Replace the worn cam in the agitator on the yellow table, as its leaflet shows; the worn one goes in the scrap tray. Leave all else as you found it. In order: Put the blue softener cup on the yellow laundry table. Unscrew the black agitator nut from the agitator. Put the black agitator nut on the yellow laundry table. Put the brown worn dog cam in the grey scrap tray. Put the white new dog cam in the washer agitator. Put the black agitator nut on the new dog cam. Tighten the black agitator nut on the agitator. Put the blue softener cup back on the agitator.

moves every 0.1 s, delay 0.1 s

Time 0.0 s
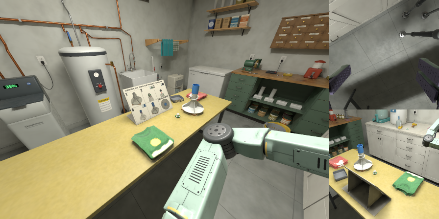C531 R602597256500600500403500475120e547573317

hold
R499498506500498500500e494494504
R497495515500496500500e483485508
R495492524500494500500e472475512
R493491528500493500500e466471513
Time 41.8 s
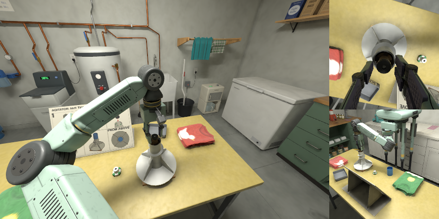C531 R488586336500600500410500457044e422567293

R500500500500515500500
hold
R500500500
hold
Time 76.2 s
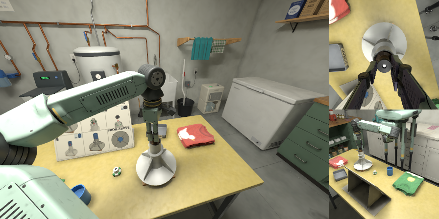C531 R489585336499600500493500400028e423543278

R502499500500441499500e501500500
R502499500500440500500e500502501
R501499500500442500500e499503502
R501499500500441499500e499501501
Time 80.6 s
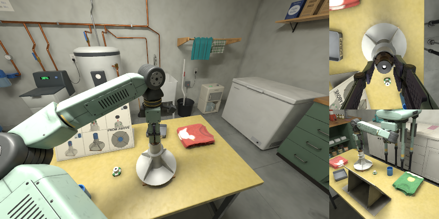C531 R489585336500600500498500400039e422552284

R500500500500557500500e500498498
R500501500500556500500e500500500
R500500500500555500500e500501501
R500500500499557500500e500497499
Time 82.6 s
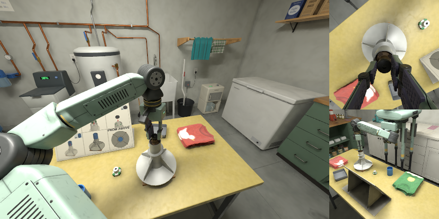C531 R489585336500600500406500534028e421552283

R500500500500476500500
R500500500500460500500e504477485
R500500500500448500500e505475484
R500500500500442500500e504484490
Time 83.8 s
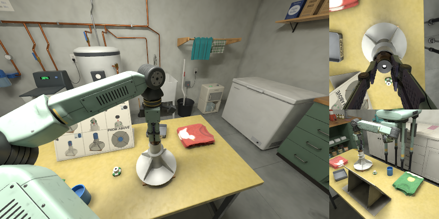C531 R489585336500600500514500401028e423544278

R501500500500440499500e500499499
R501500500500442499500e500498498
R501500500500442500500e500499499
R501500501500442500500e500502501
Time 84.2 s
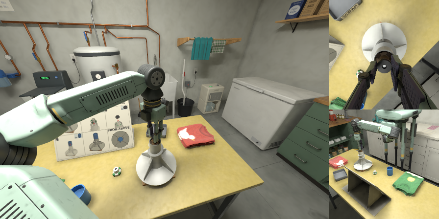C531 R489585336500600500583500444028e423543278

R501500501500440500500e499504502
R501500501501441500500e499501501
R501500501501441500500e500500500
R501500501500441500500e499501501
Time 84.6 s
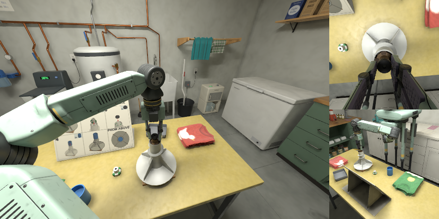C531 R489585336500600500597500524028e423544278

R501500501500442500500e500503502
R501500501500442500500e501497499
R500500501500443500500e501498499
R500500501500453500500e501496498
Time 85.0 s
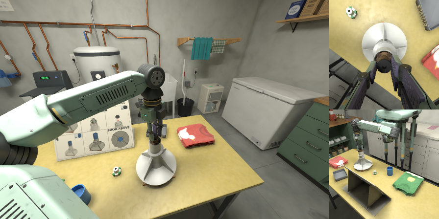C531 R489585337500600500548500588028e423544278

R500500501500465500500e501499500
R500500501500480500500
hold
hold
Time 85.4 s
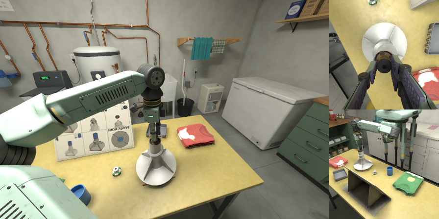C531 R489585337500600500508500600028e423543277

hold
R500500501500500501514
R500500501500500501511
hold
hold
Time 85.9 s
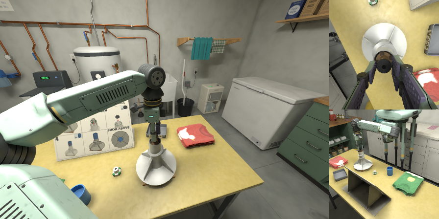C531 R489585337499600500507500600036e424542278

R500500500500506500500
R500500500500518500500e496513507
R500500500500532499500
R500501500500546499500
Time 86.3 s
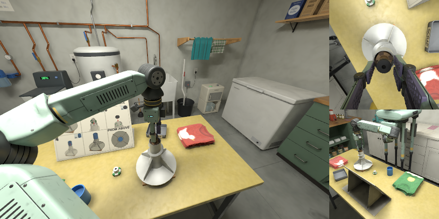C531 R489585337499600500518500598039e423544279

R500500500500555500500e497521515
R500500500500559500500e499512509
R500500500500559500500e500501502
R500501500500558500500e501496497
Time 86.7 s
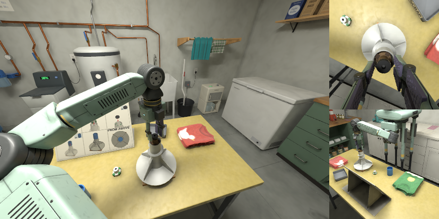C531 R489585337500600500579500562039e421553284

R500500500500559500500e500501501
R500500500500559500500e500502501
R500499500501559500500e500498499
R500500500501559500500e500501501
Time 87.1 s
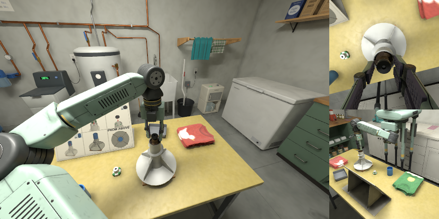C531 R490585337501600500599499484039e422553284

R500500500500559500500e500502501
R500501500500559500500e500499499
R500500500500559500500e500496498
R500499499500560500500e500500501
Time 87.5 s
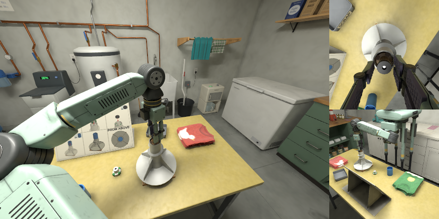C531 R489585336500600500556500417039e422552284

R500500500500560500500e500501501
R500501500500559500500e500500500
R500500500500559500500e500499499
R500500499500560500500e501498499
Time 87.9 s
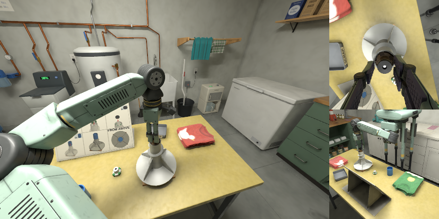C531 R489585336500600500476500403039e421553284

R500500500500560500500e500501500
R500500500500559500500e500501501
R500500500500560500500e500500500
R500500500500559500500e500500501
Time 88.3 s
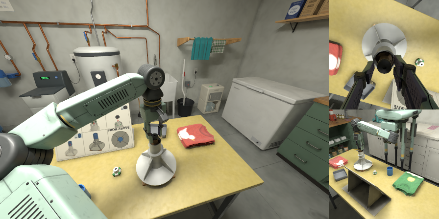C531 R489585336500600500412500453039e421553284

R500500500500552500500e500501501
R500500500500541500500
R500500500500527500500
R500500501500512500500
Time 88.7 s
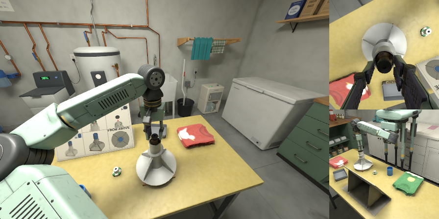C531 R488585336500600500403500524039e421554285

hold
R500500500
hold
R500500500500500500485
hold
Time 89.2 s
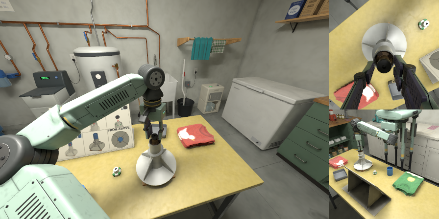C531 R488585337500600500406500534039e421556286

hold
hold
hold
hold
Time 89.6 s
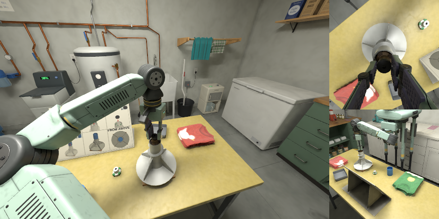C531 R488585337500600500406500535029e421556286

R500500500500494500495
R500500500500483500500e501488492
R500500500500468500500
R500500500500453500500
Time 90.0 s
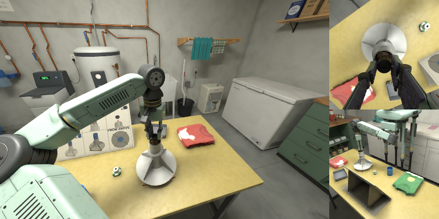C531 R489585336500600500403500525028e421554285

R501500500500445500500
R501500500500442500500e504480487
R501500500500441500500e503490494
R501500500500441500500e501496498
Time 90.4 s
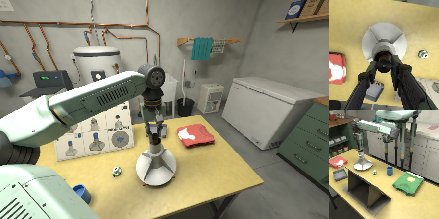C531 R489585336500600500411500454028e423544279

R501500500500441500500e500500500
R501500500500442500500e499503502
R501500500500441500500e500503502
R501500500500441500500e500501501
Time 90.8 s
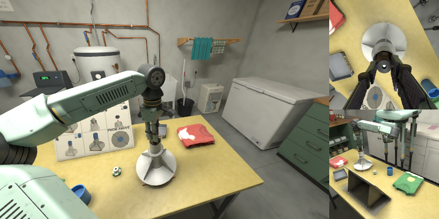C531 R489585336500600500473500404028e423543278

R501500501500440500500e500501501
R501500501500441500500e499503502
R501500501501442500500e499503502
R501500501501442500500e500499499
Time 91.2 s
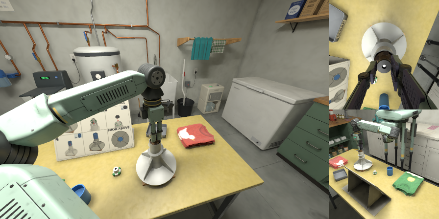C531 R489584336500600499554500416028e423544278

R501500501501441500500e500498499
R501500501501441500500e500499499
R501500501501441500500e500499499
R501500501501441500500e500500500
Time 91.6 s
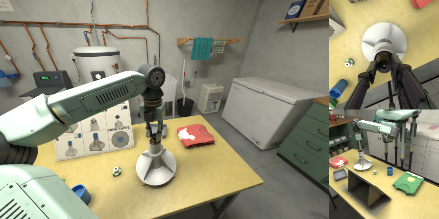C531 R489585336500600500598500482028e423544278

R501500501500440500500e499502502
R501500501500441500500e500502502
R500500501500441500500e500500500
R500500501500442500500e500501501
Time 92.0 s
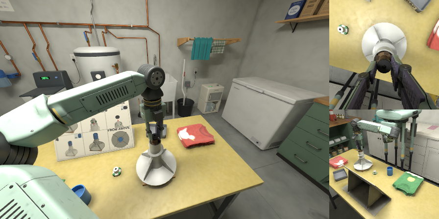C531 R489585337500600500579500561028e423544278

R500500501500447501500e500501501
R500500501500458501500e500504503
R500500501500472500500
R500500501500487500500
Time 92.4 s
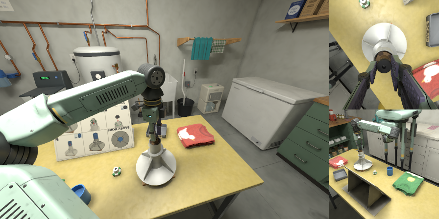C531 R489584337500600500519500598028e423544278

hold
hold
R500500501500500500514
R500500501500500500511
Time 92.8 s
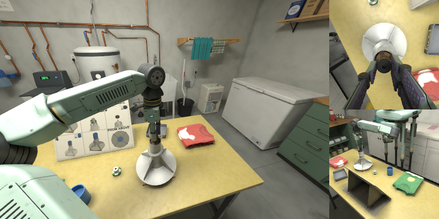C531 R489584337500600500507500600028e423543278

hold
hold
R500500499500502500500
R500500499500512500500
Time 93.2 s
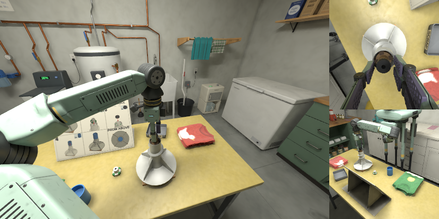C531 R489584337500600500507500600039e423543278

R500500500500525500500e496515510
R500500500500540500500
R500500500500552500500
R500500500500557500500e498514509
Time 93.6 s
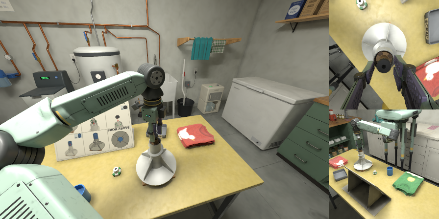C531 R489584337500600500539500592039e422549281

R500500500500559500500e500501501
R500500500500559500500e500500500
R500500500500559500500e500502501
R500500500500559500500e500499499
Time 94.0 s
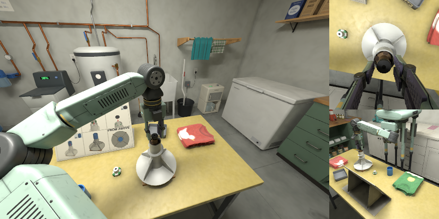C531 R489584337500600500594500535039e422552284

R500499500500558500500e500495497
R500499500500558500500e500501501
R500500501500558500500e500502501
R500501501500559500500e500500499
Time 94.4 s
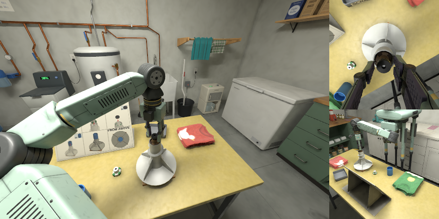C531 R489584336500600500589500455039e422552284

R500500500500559500500e500498498
R500500499500559500500e499500500
R500501500500559500500e499501501
R500501500500559500500e499501501
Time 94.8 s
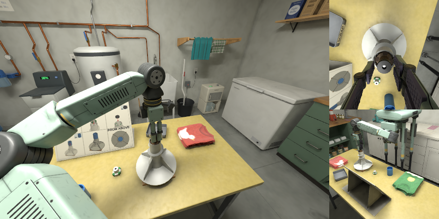C531 R489584336500600500527500404039e422552284

R500501500500558500500e500501500
R500500500500560500500e500501500
R500500500500559500500e500501500
R500499500500559500500e500500500
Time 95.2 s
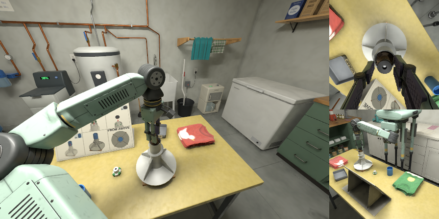C531 R489585336500600500447500415039e422553284

R500500500500559500500e501497498
R501500500500559500500e501500501
R501500500500558500500e500501502
R501500500500547500500
